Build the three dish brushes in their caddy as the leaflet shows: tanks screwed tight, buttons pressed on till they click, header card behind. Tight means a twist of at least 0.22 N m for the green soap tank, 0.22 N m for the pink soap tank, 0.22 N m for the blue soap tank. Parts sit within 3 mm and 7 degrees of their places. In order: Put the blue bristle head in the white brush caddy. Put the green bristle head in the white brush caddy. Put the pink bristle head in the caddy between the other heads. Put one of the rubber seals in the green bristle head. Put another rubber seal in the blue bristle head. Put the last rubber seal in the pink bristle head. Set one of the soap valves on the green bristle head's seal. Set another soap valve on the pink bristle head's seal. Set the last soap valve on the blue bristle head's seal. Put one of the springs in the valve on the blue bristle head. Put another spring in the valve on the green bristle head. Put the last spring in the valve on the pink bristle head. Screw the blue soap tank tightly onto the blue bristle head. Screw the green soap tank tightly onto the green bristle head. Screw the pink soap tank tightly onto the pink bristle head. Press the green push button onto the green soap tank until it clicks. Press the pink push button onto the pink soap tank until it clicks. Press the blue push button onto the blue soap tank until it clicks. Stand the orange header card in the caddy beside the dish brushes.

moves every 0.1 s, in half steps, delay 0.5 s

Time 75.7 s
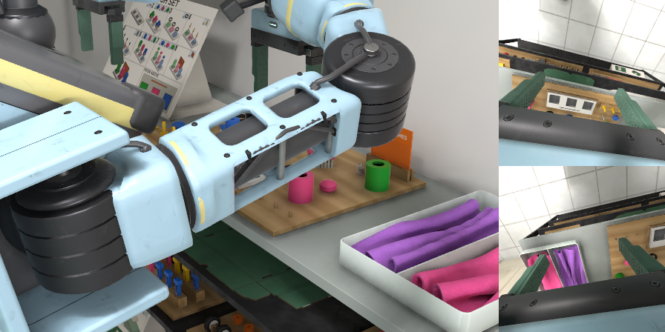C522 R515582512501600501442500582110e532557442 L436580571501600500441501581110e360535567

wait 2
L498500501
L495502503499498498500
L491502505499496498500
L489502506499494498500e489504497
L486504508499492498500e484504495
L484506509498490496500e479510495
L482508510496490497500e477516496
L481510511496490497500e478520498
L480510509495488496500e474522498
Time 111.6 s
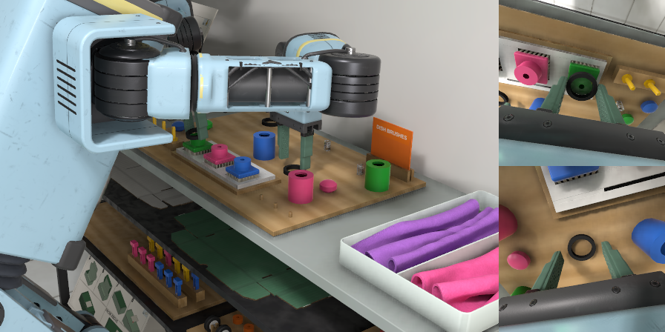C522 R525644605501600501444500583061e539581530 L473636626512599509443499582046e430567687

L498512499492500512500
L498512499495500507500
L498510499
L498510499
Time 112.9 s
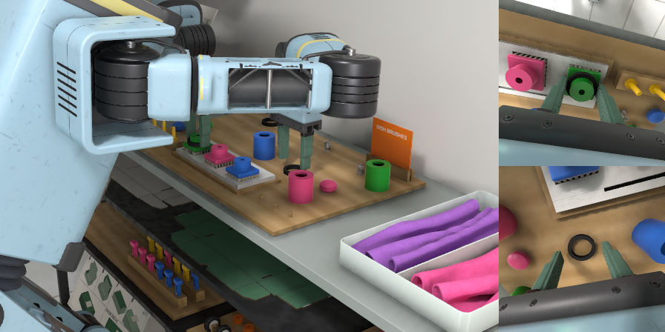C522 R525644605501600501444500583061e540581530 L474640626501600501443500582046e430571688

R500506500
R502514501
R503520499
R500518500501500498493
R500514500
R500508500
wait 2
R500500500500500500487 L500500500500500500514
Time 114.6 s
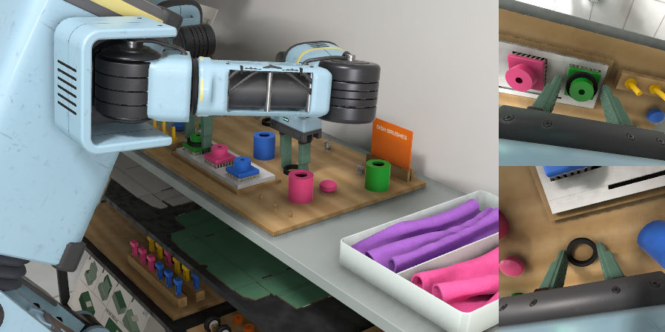C522 R525648605502600501444500583046e539584530 L474640626501600501443500582060e430571688

R424444462506500492500 L558494581
R423458459505500493500 L560502582e496500502
R425476461505500493500 L559506580500500500500
R441500469503500495500 L560510578
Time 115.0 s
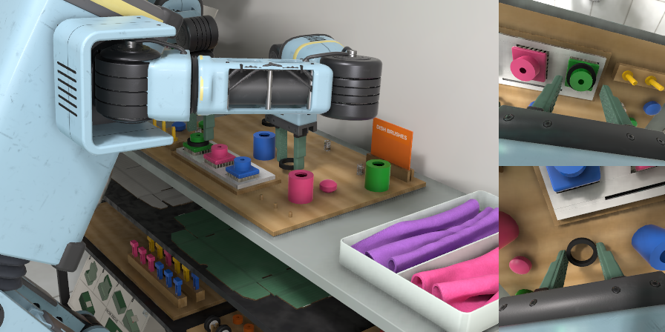C522 R520641603503600502444500583046e540579527 L477635631501600501443500582060e427568689

R467522485502500497500 L561516581
R491526496e499508504 L560518582
R498514499 L559520580
L557522576
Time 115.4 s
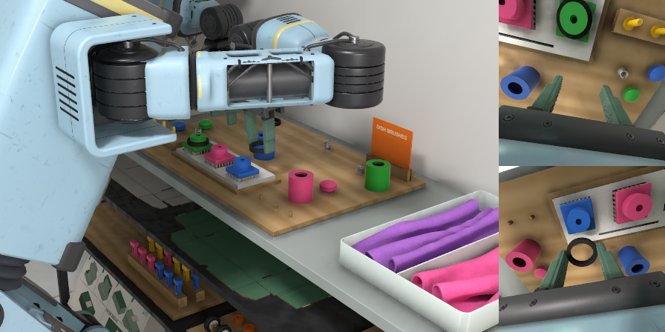C522 R504631594510599507444500583046e540574526 L490634648501600500443500582060e426569690

L553524571e541514475
L544524557
L528524536503502499500
L514520519
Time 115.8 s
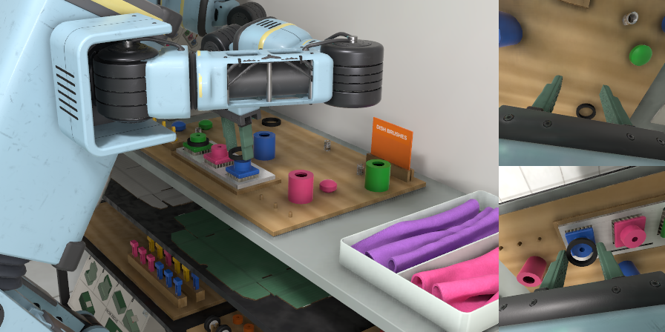C522 R498634591512599508444500583046e540575527 L504637666501600499443501582060e430573687

hold
hold
hold
hold
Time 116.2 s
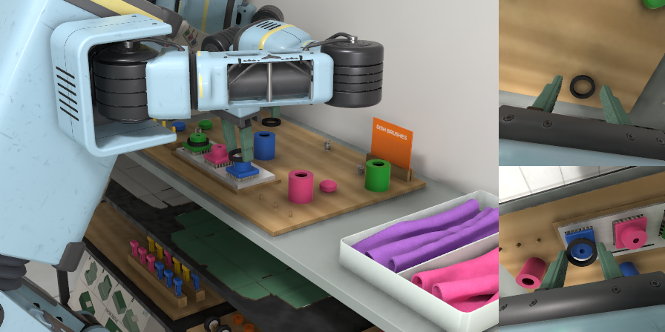C522 R498634591512599508444500583046e540576527 L514641680501600499443501582060e438576682

R500504500
R502508501
R502510501
R502506501
